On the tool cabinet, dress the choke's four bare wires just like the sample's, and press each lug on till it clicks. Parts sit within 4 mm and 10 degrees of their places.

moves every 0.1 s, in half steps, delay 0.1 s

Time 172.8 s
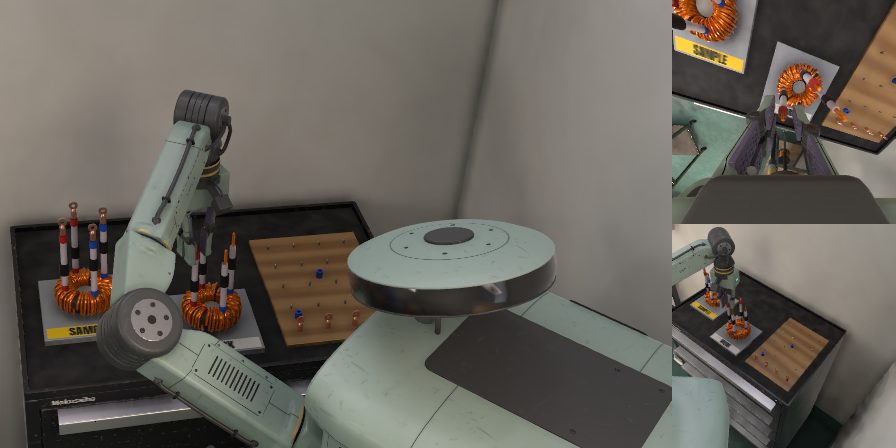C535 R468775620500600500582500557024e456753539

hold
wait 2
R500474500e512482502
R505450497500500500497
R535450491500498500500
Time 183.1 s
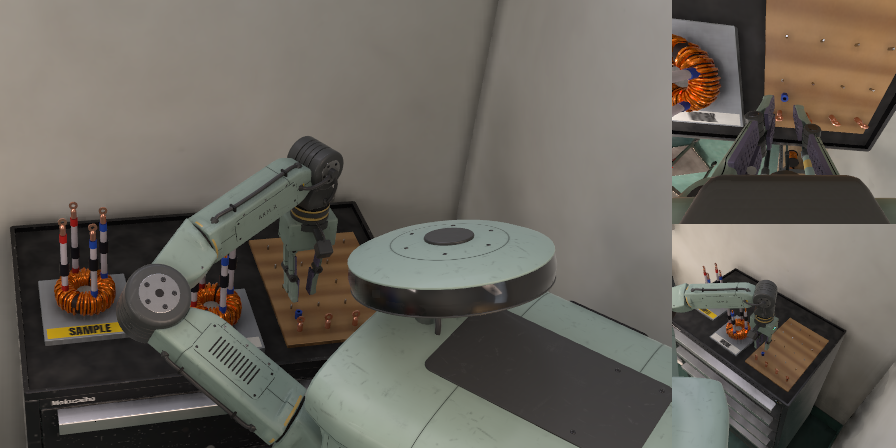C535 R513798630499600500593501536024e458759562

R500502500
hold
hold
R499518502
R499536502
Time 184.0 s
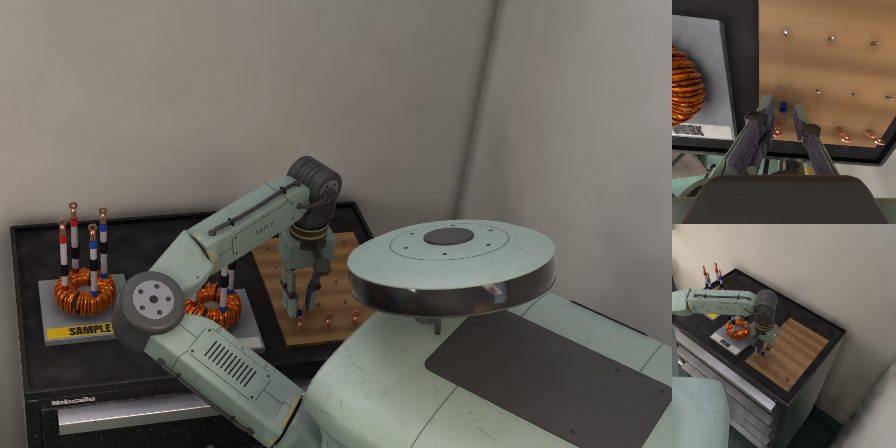C535 R513808630499600500593500536024e456764562

R500512500
hold
hold
R500500500500500500476
hold
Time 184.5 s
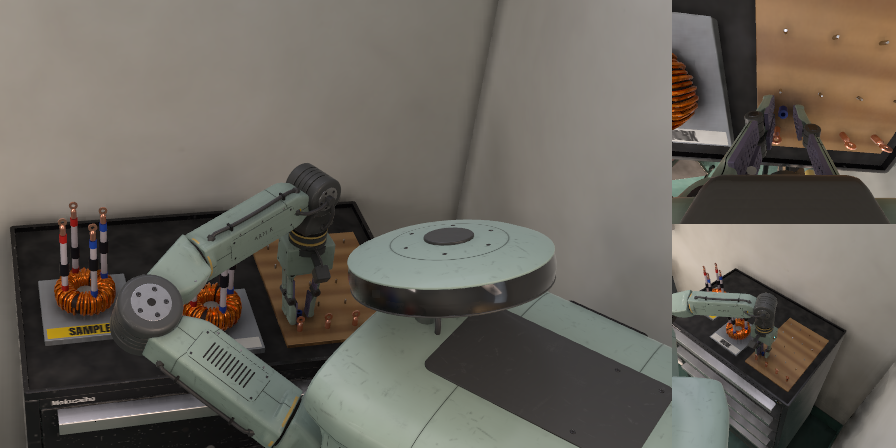C535 R513811630499600500593500536024e455766562

hold
hold
hold
hold
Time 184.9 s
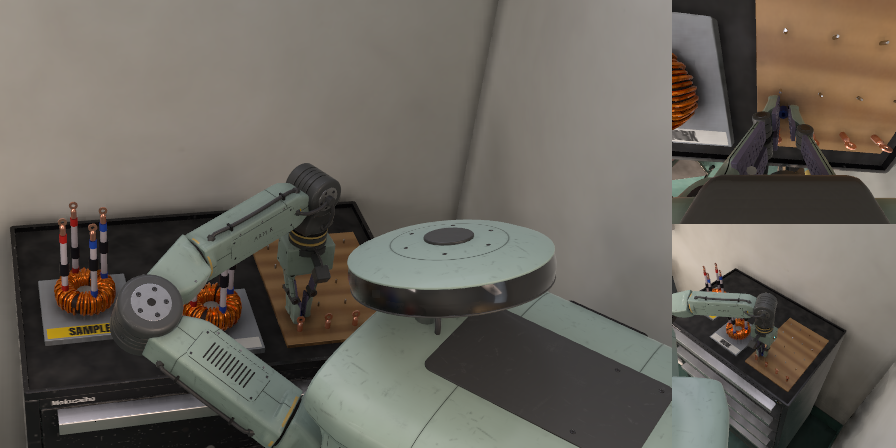C535 R513811630499600500593500536011e455766562

hold
hold
hold
hold
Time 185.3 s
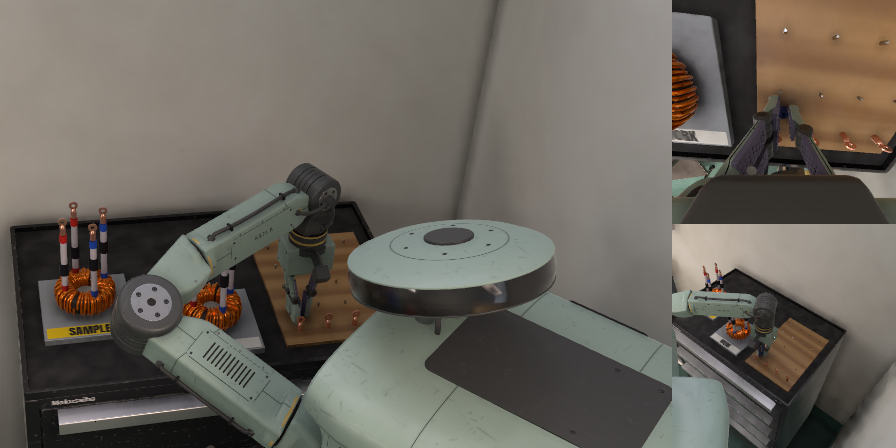C535 R513811630499600500593500536010e455766562

R501474498e506484496
R499444497e510472495
R492418499e515464494
R481406500500498500500e516462491
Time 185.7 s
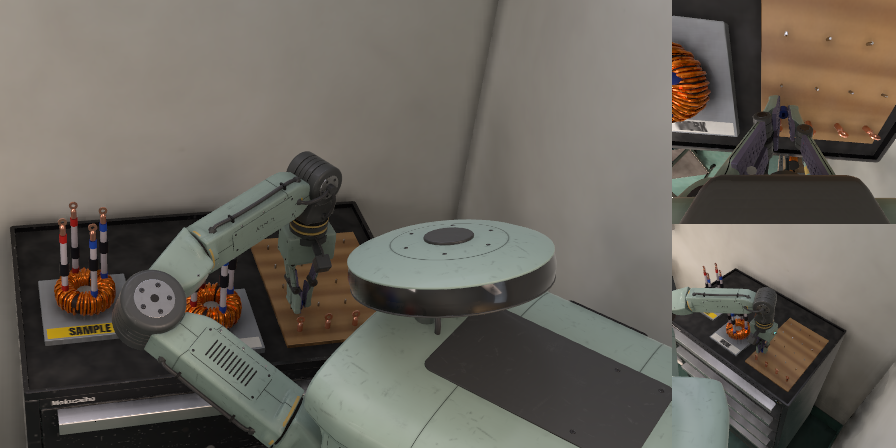C535 R513802630500600500593500536010e456763562

R464406501500492500500e514464484
R447410501500484500500e511466478
R436414502498482499500e511468480
R432414501500482500500e512470483
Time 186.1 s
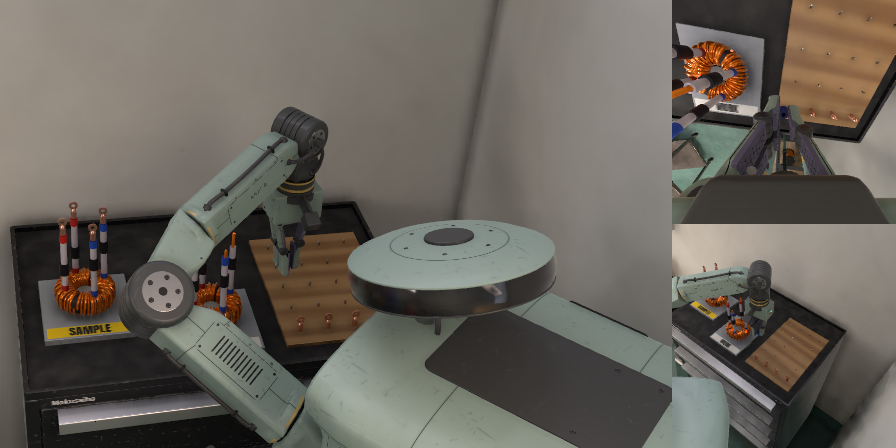C535 R504783630500600501590500543010e459755558

R428424501499482502500e512472483
R424436500499482502500e512474483
R436462502499486502500e508482484
R451486503499492502500e503490486
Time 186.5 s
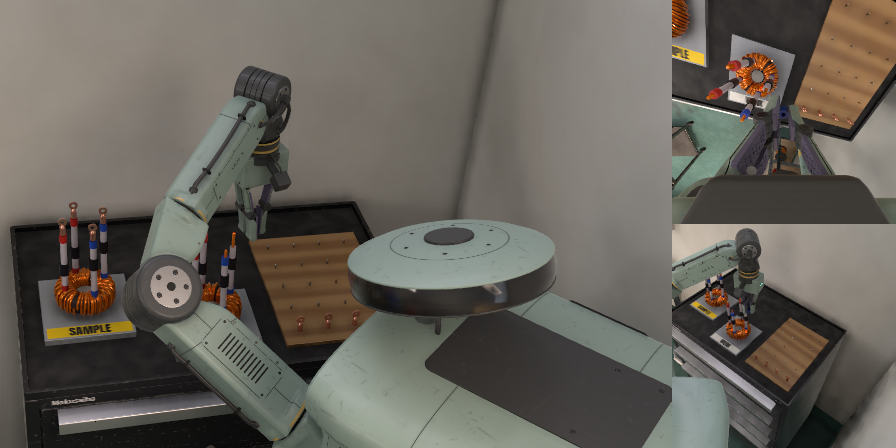C535 R491768629501600500585499553010e462749555

R468500502499496502500e499496489
R479502499
R492502499502498501500
hold
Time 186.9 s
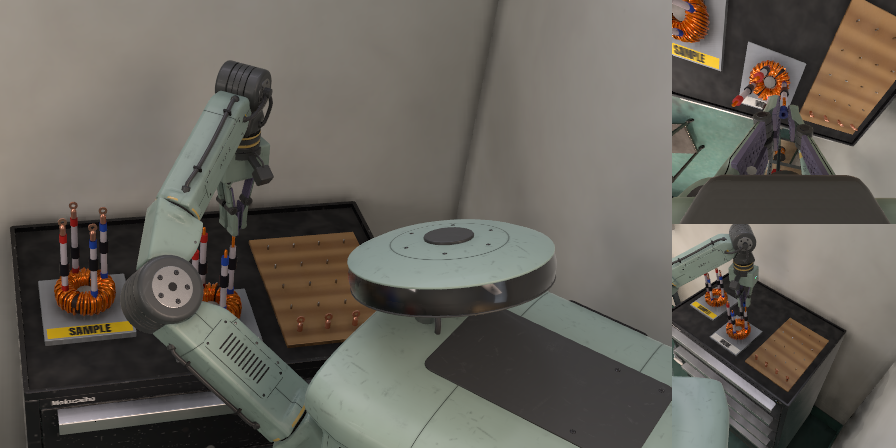C535 R482767629500600500582500557010e462748553

R500500500
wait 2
R501506503
R503512505
R501516504
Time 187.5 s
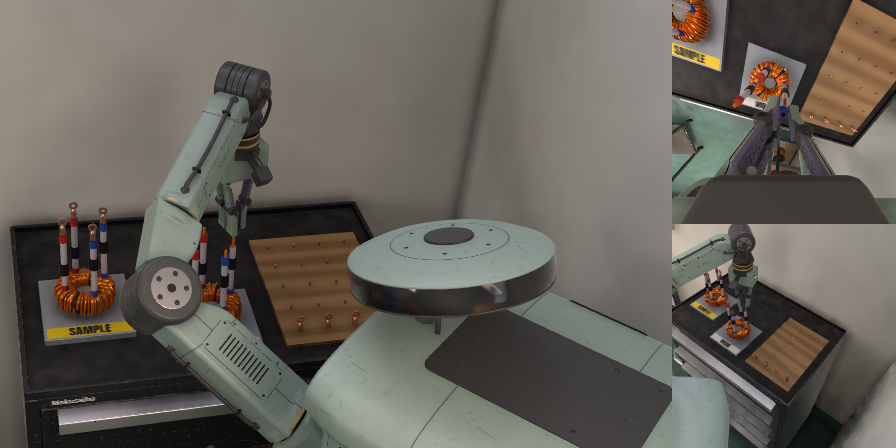C535 R482767629500600501582500557010e461748552

R499516502
R500510500
hold
hold
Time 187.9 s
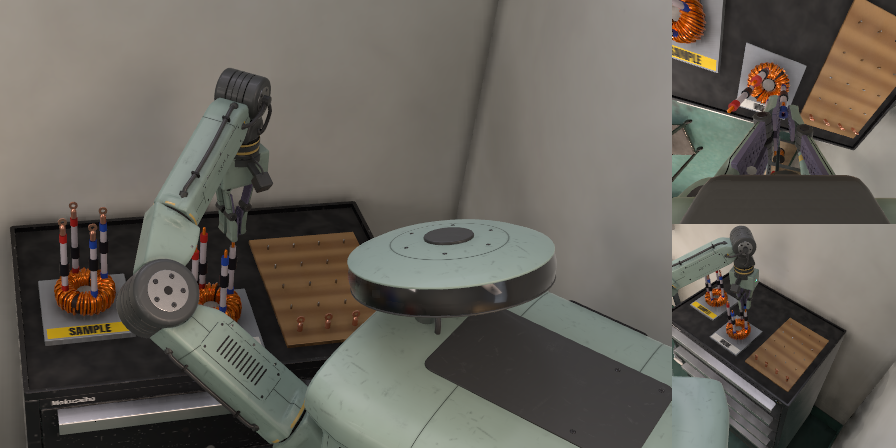C535 R482770630500600501582500557010e460750552

R502512501
R502524501
R500526500
R500518500498500499514
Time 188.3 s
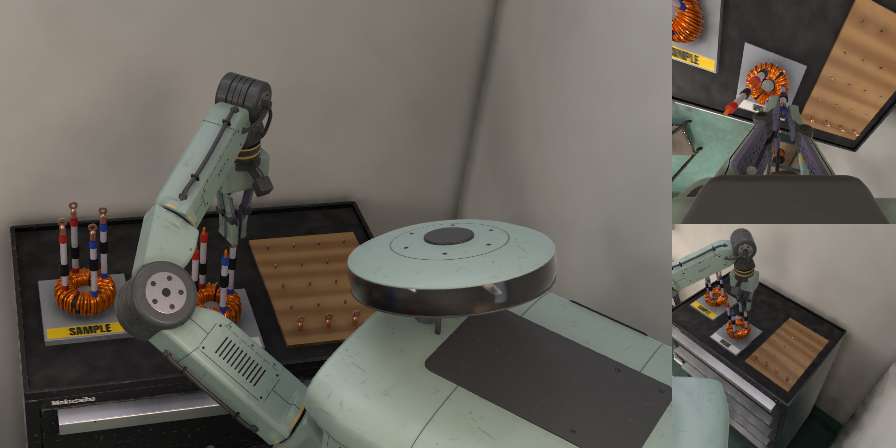C535 R483773630500600501582500557010e460751552

R500508500498500499510
R500502500500500500500
hold
hold
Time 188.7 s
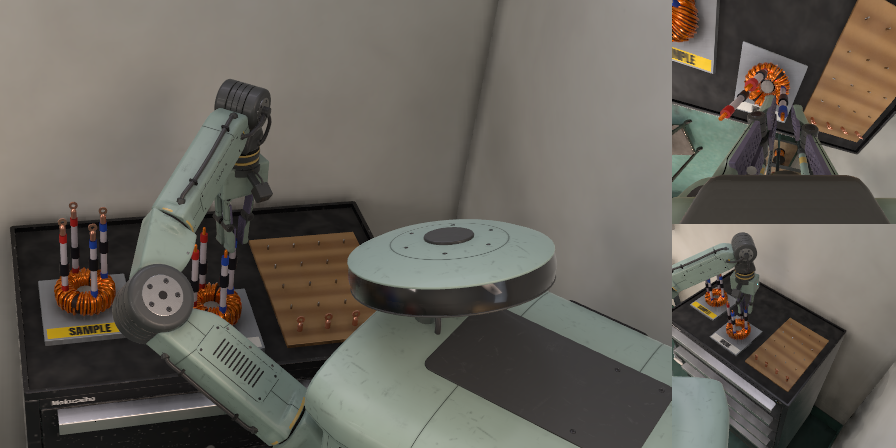C535 R483775630500600500582500557020e459752552

hold
R501476498
R503454497500498500500e518474504
R514452496500492500500e523468501
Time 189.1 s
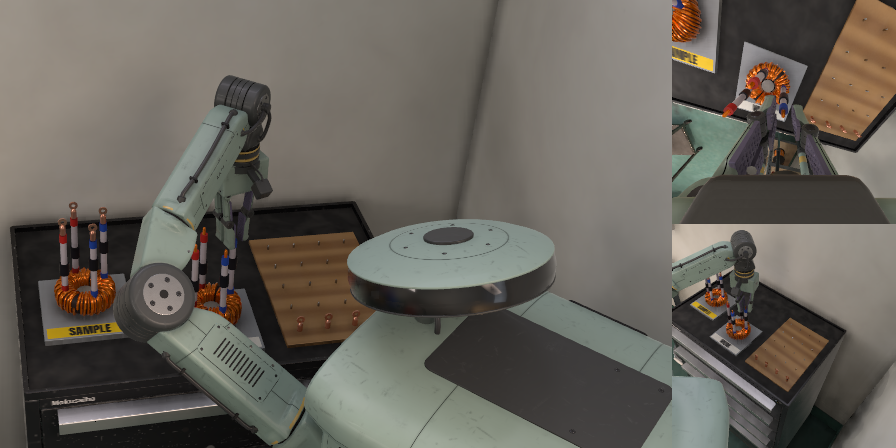C535 R483772630500600500582500557020e459751552

R525466496500484500500
R537492491500476500500
R542516489500472500500
R535524489500468500500e497500491
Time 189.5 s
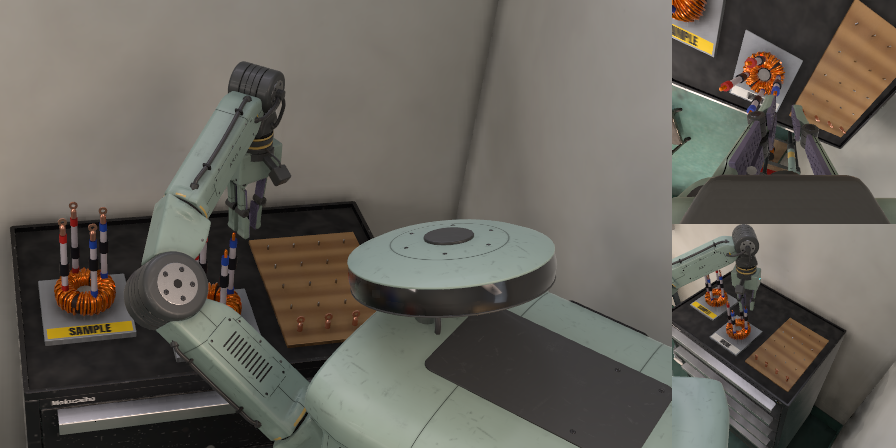C535 R488766629500600500575500566020e463746552

R524524491500466500500e496504492
R520524492501466498500e496504492
R522526492501466498500e496504494
R523532493500464500500e490510499
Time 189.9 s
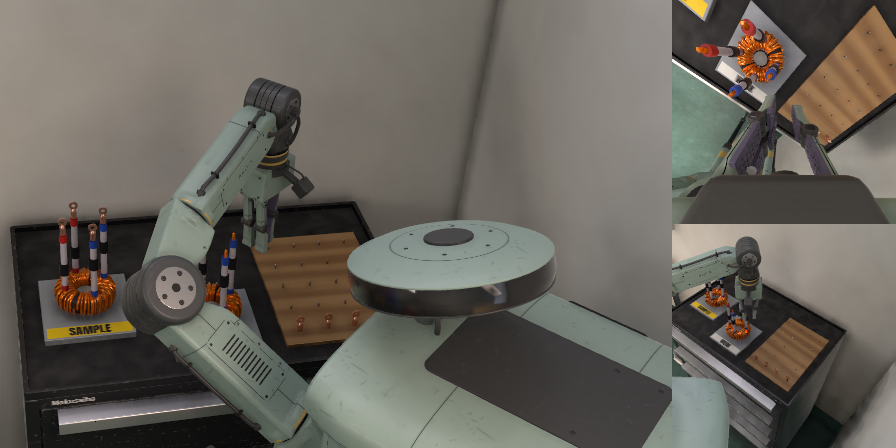C535 R495772627500600500554500584020e463746550

R526536492498464499500e485520506
R526538492500464500500e484526509
R526538492500464500500e484530509
R528538491501464498500e485530512
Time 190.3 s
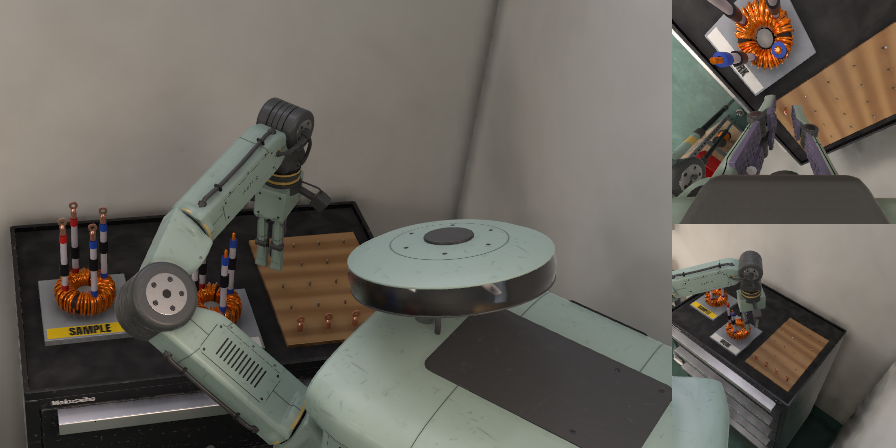C535 R499779625499600500533500594020e460749550

R530540491501464498500e487526513
R528542492500464500500e492512504
R528542492500464500500e498502499
R528540491500464500500e495508503
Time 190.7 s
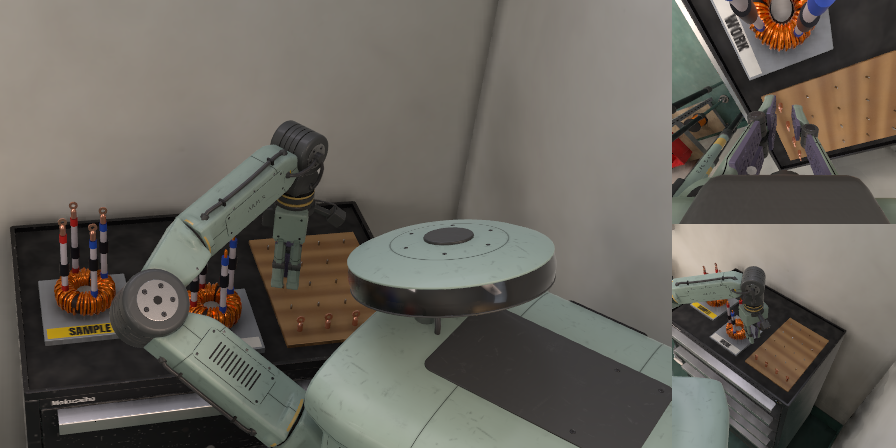C535 R506789623499600500503500600020e458754552

R527536490501466498500e493518508
R522532492501470498500e496514507
R518526496500474500500
R514516496500482500500
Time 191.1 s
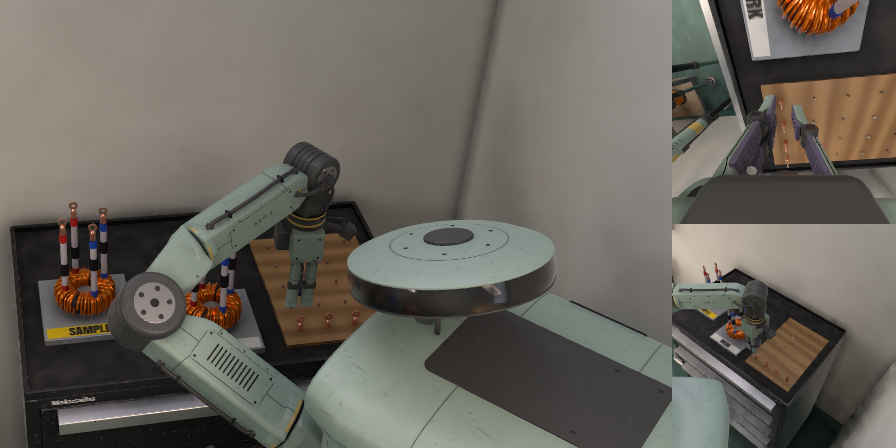C535 R512797622500600500479500598020e457756553

R509508497500492500500
R504504499501496498500
hold
hold
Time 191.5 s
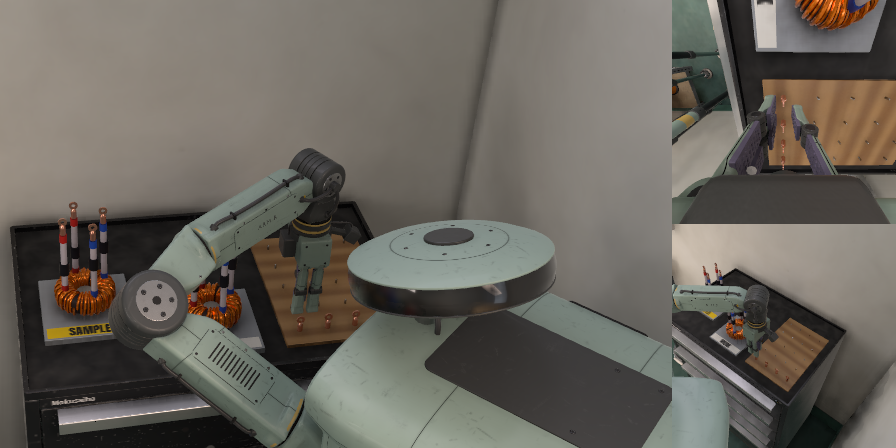C535 R513798621500600501473499596020e457755553

hold
R500512500
R500526500
R500536500
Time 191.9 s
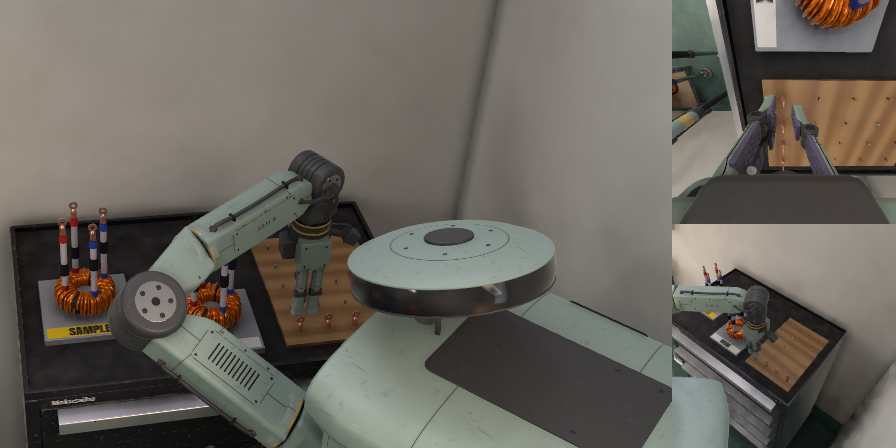C535 R513800621500600500473500596020e457756553

R500538500
R500530500
R500518500
R501510498
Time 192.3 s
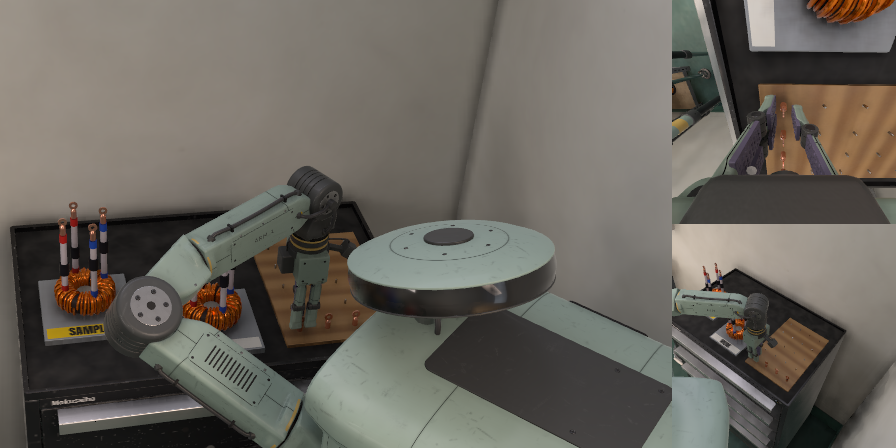C535 R513807621500600500473500596020e455759553

hold
R500500500
R499498502498500499480
hold
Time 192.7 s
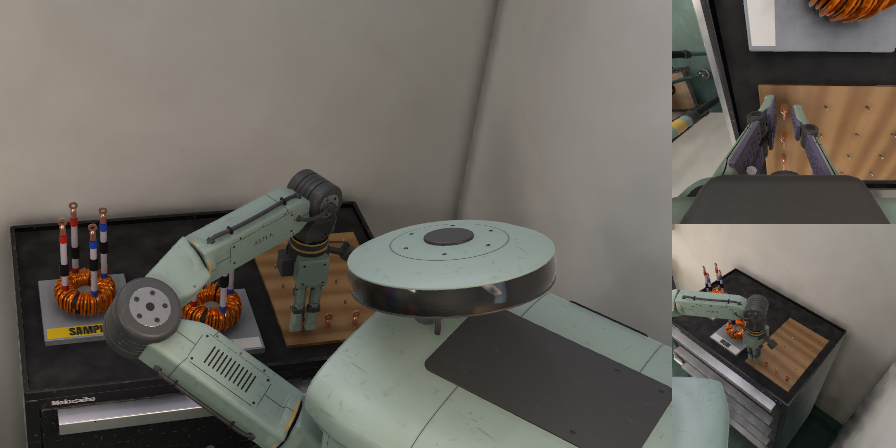C535 R513808621500600500473500596020e455760553

R500500500
hold
hold
hold
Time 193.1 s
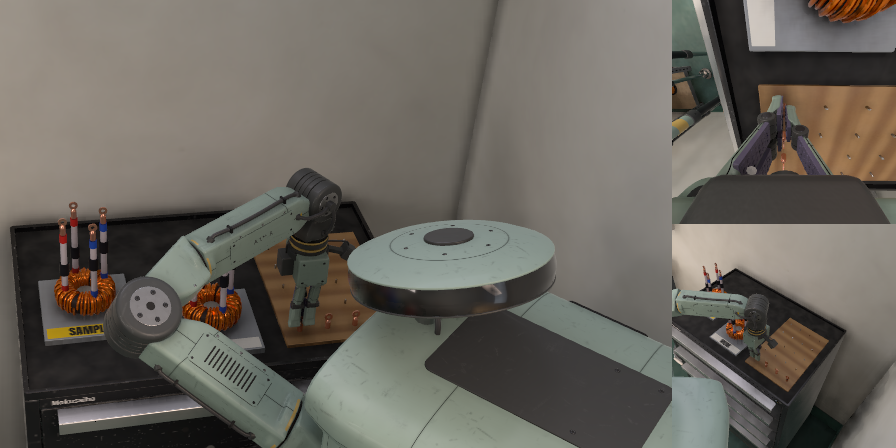C535 R513808621500600500473500596002e455760554

hold
hold
hold
hold
R500476500
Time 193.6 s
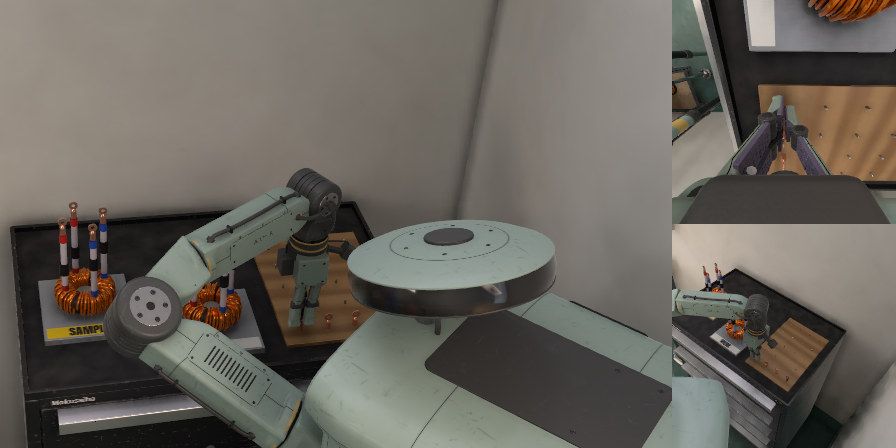C535 R513808621500600500473500596001e455760554

R496452499
R480430491
R459422484
R440420478
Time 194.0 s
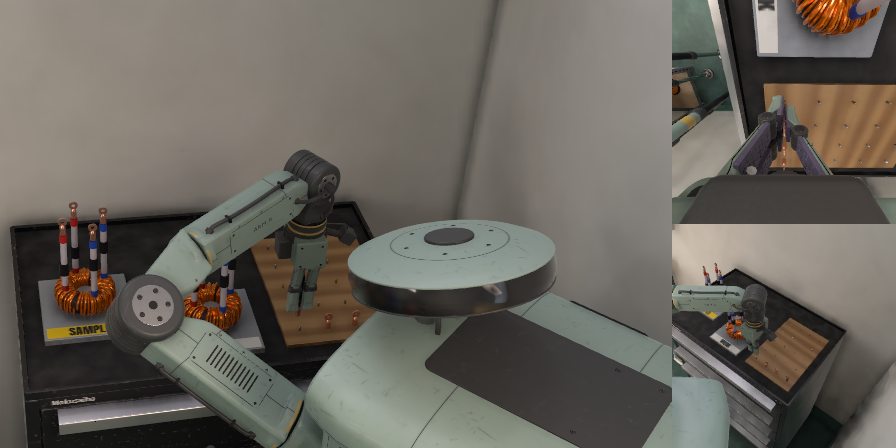C535 R511797620500600500473500596001e456757552

R433426473499502502500
R430430470e499486453
R430432468
R428432470
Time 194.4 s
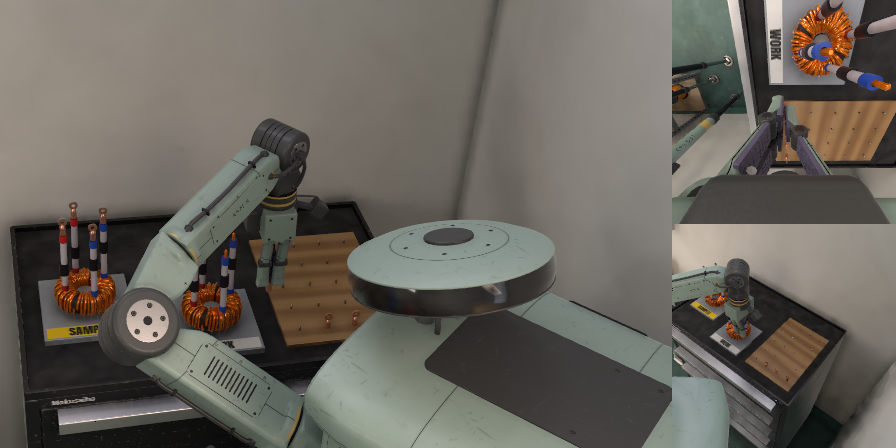C535 R497781614500600500474500596001e455755543

R426436475e505484466
R423442491e520464466
R419448509500502500500e528454478
R429470531e523468506
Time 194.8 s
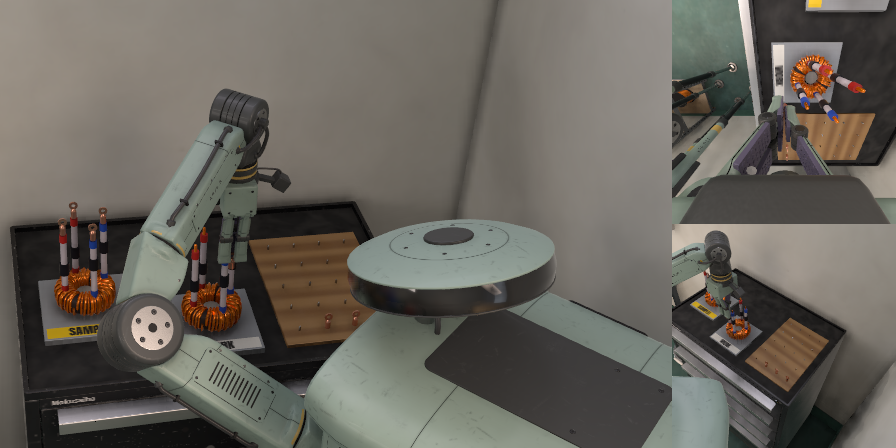C535 R481767610501600500474500596001e457750535

R441488546e514484528
R460500544e506494532
R475502532e504496525
R485502518501500503500
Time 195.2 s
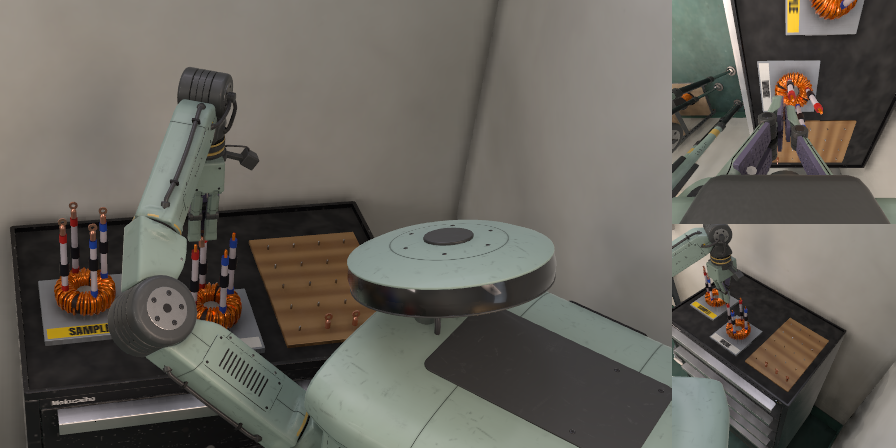C535 R469764618501600500475501597001e460746538

R492502512
hold
R499500502
hold
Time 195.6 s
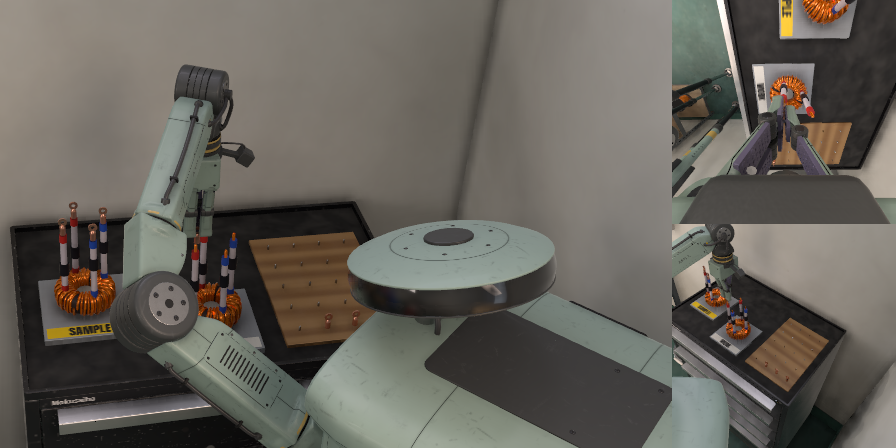C535 R468764620500600500475500597001e461746541

hold
R498506499
R498512499
R498514499
R500512500
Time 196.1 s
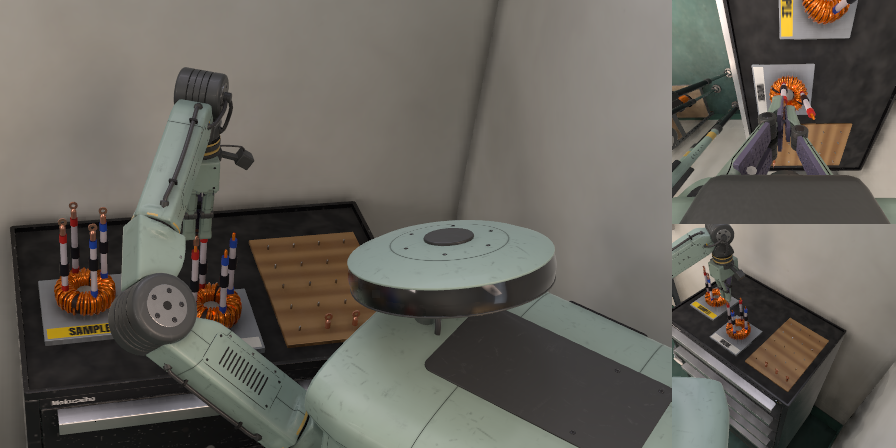C535 R468766620500600500475500597001e460747540

R500508500
hold
hold
R500506500
R500510500
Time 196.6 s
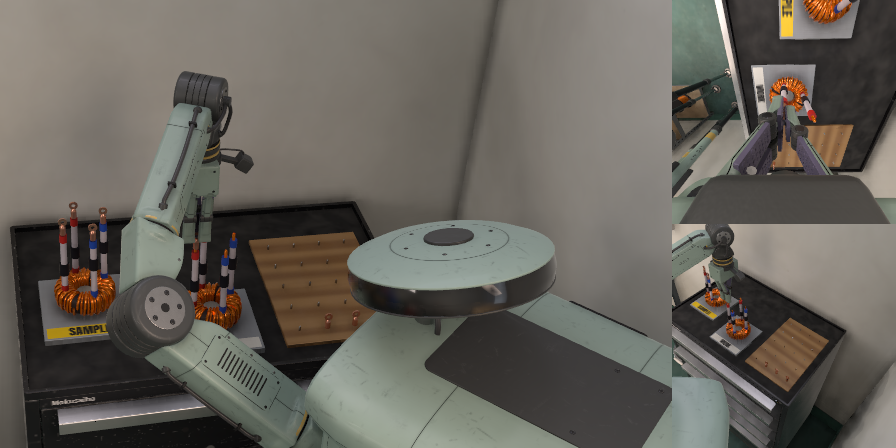C535 R468767620500600500474500597001e460747540

R499512502
R499510502
R499510502
hold
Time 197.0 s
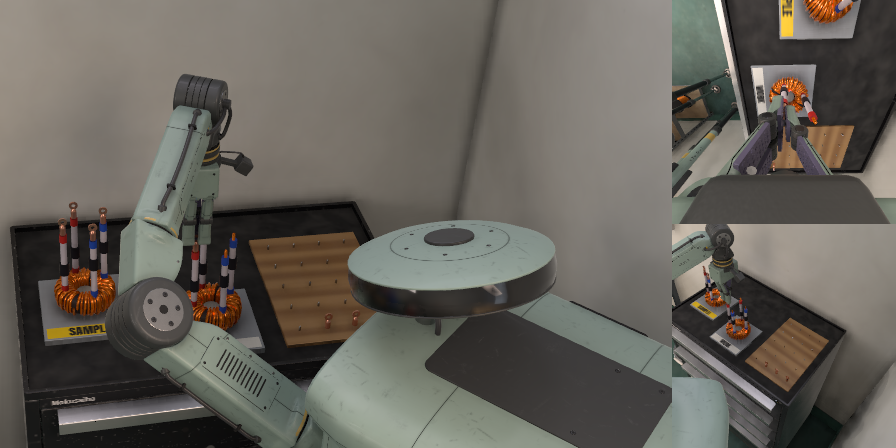C535 R468768620500600500474500597001e459748540

hold
R499504502
R500498500
R500496500
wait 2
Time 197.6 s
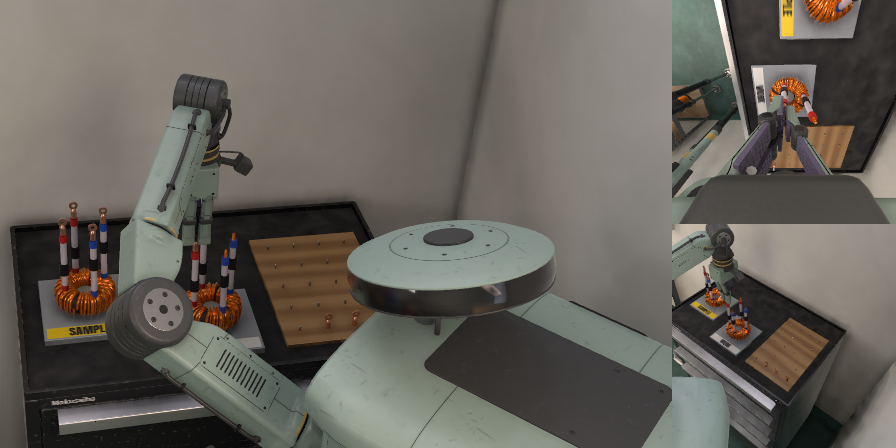C535 R467768620500600500475500597001e459748540

R500498500
R500500500500500500514
R500500500500500500512
hold
hold
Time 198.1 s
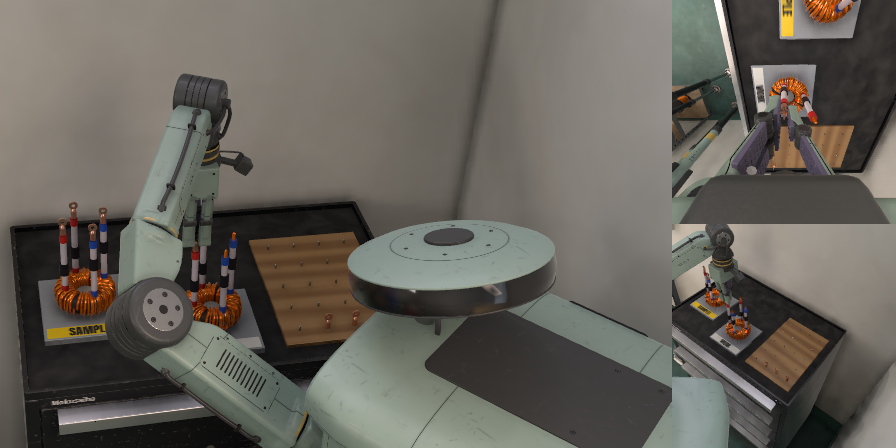C535 R467768620500600500475500597012e459748540

hold
hold
R508480501501500503500
R523464501503500503500
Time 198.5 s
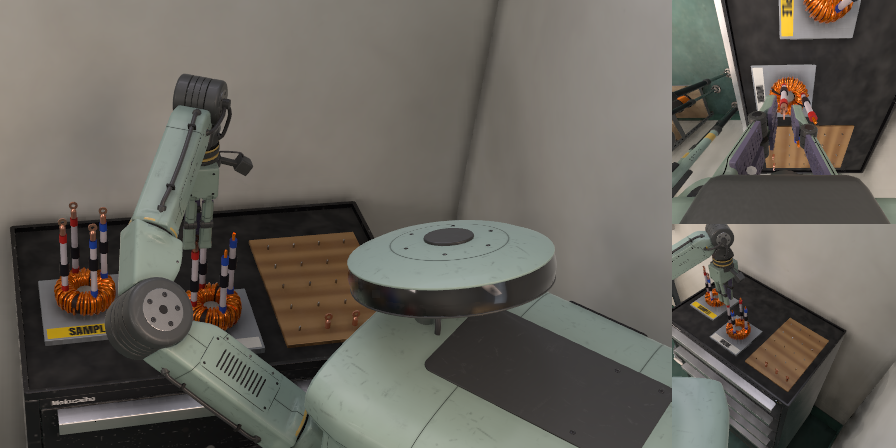C535 R467768620500600500475500597018e459748540

R556474504504500501500
R585500505e506494515
R595526506
R592544508e493516527
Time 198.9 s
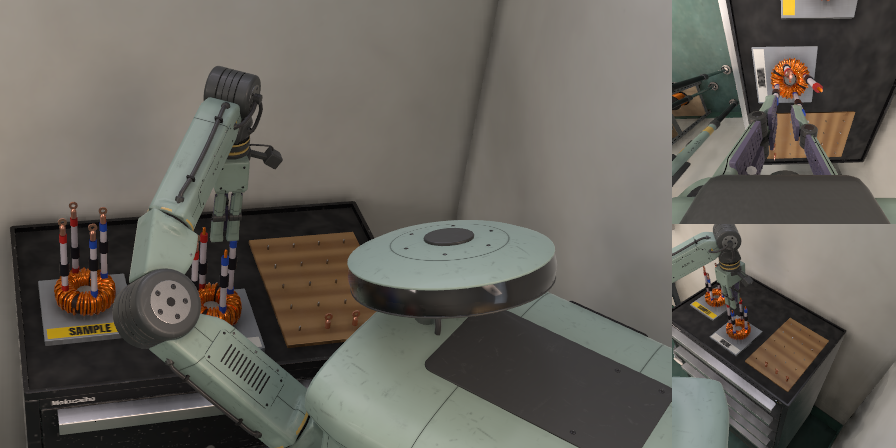C535 R481765621499600502475498597018e461745541

R589554506498498499500e486528535
R582560506499498497500
R578562507
R580566506499500497500
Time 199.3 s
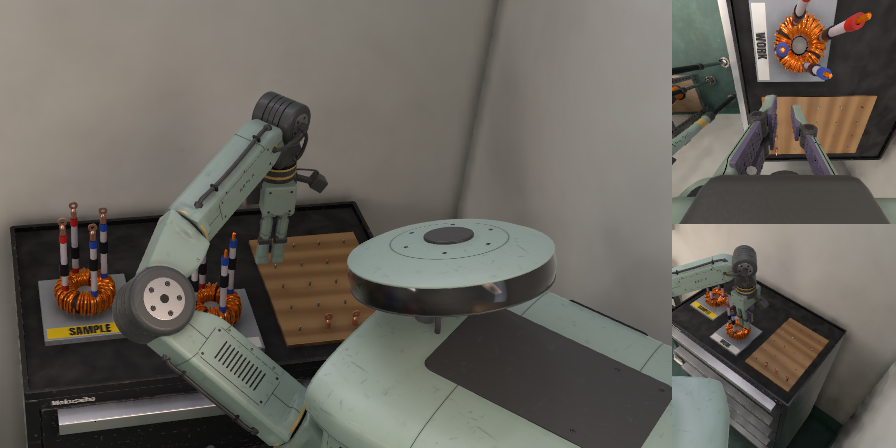C535 R499777622499600501474498596018e460749548

R580566506e499522542
R578566505e497534554
R574560506499498497500e502526551
R564548504
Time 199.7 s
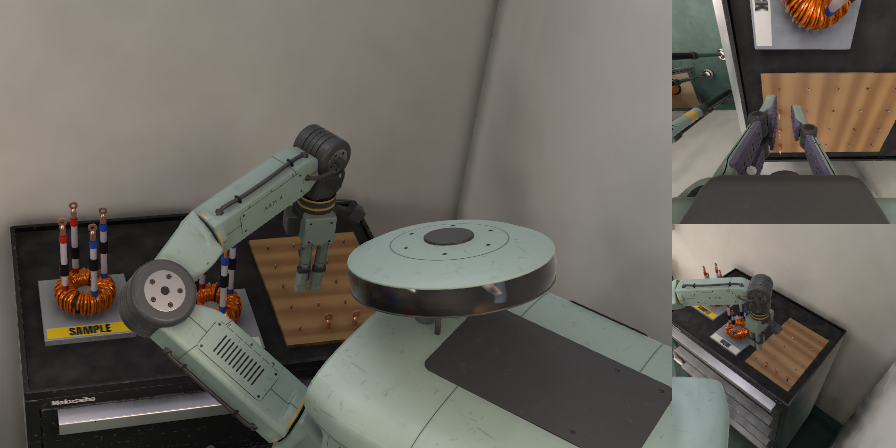C535 R516791624499600500473499596018e460753556

R546534503
R529524501
R516514501
R509508499
